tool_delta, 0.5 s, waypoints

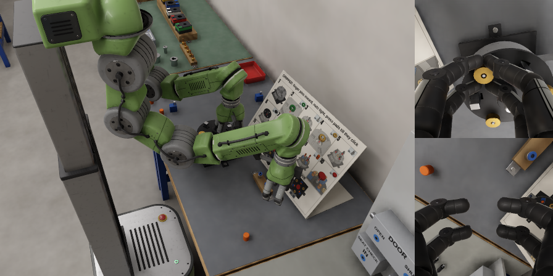R 202 889 676, 0 100 0, 50 0 87, 29, tips 18 -23 130, 18 23 131, -18 23 131, -18 -23 130. L 71 910 942, 0 100 0, -99 0 -16, 0, tips 19 6 147, 18 -8 147, -18 -10 147, -18 10 146. Base. Camera 1012, 0 70 72, 100 1 0

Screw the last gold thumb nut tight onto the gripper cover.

R500500500500500500499t500500500i500500500m500500499r500500500 L500499501500501501500t500488495i500516493m500515493r500485493 B500500500
